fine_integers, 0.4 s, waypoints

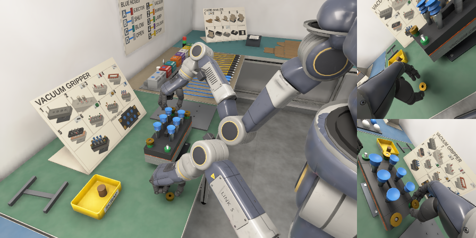R 512 -274 937, 0 0 -100, 82 57 0, 22, tips 15 26 125, 25 61 126, 7 65 125, -10 40 66, -21 39 60. L 390 13 843, 0 0 -100, -100 0 0, 36, tips 16 -21 124, 24 -72 126, 6 -73 125, -10 -40 66, -21 -39 60. Base. Camera 194 401 1411, 32 -75 -57, -92 -40 0
51181,-27398,93740,-14581,-27787,27,2160,1488,2631,12466,2468,6105,12605,658,6476,12506,-986,4010,6586,-2106,3935,5965,38967,1308,84324,22216,-22187,6,3626,1556,-2147,12435,2429,-7235,12565,649,-7312,12476,-968,-3975,6602,-2147,-3929,5952,0,0,0

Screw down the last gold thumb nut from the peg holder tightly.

51181,-27398,93740,-24579,-19585,63,326,1649,4663,11905,2231,5099,12261,534,5544,12194,-984,4013,6159,-2019,3939,5539,38937,1345,84341,22219,-22190,10,3660,1544,-2156,12436,2424,-7223,12564,651,-7304,12478,-968,-3984,6570,-2134,-3930,5958,-4,-28,-5
